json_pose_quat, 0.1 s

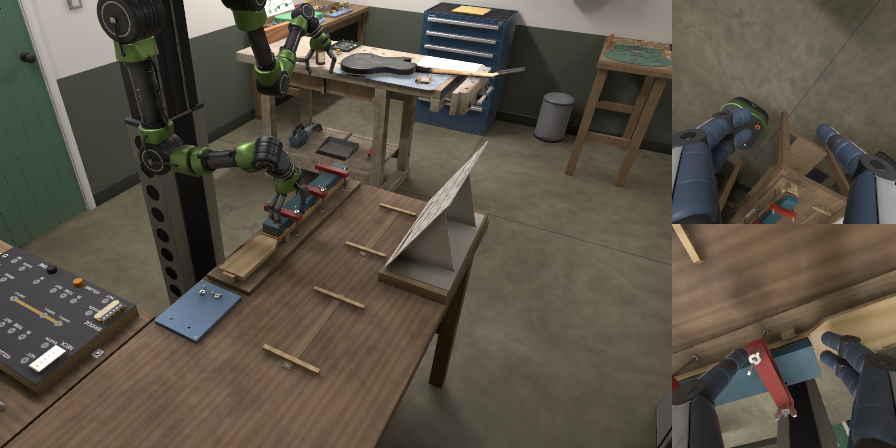R 439 -94 983, 0 -1 -100, -26 -97 1, 80, tips 0 -49 145, 12 48 146, -12 48 147. L 79 701 1147, 0 0 -100, 87 50 0, 71, tips 0 45 145, 12 -43 146, -12 -44 146. Base. Camera 1129 -1088 1787, -39 72 -57, 88 48 2
{"right": {"position": [0.439, -0.094, 0.983], "rotation": [0.004, 0.992, -0.130, -0.002], "gripper": 0.080, "thumb": [0.000, -0.049, 0.145], "index": [0.012, 0.048, 0.146], "middle": [-0.012, 0.048, 0.147]}, "left": {"position": [0.079, 0.701, 1.147], "rotation": [0.002, -0.501, -0.865, -0.001], "gripper": 0.071, "thumb": [0.000, 0.045, 0.145], "index": [0.012, -0.043, 0.146], "middle": [-0.012, -0.044, 0.146]}, "base": [0.000, 0.000, 0.000]}

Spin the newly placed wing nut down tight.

{"right": {"position": [0.441, -0.100, 0.984], "thumb": [0.000, -0.048, 0.145]}, "left": {"position": [0.079, 0.700, 1.147], "thumb": [0.000, 0.046, 0.145], "middle": [-0.012, -0.043, 0.146]}}
